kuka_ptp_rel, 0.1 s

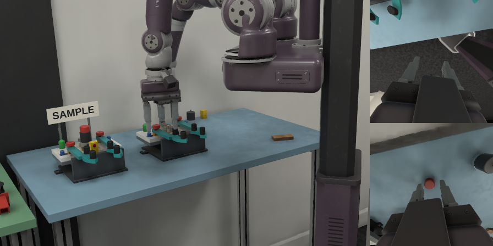R joints 19 79 -1 80 1 22 21, 495 -334 38, 1 0 -100, -65 -76 -1, 44. L joints -2 2 62 108 1 8 -59, 300 181 180, 1 0 -100, -87 -50 -1, 60. Torso joints 905. Base. Camera -185 1296 527, 34 -90 -27, -94 -34 -5

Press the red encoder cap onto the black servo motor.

R: PTP_REL {A1 -0.07, A2 0.00, A3 -0.01, A4 -0.03, A5 -0.03, A6 0.03, A7 0.09}
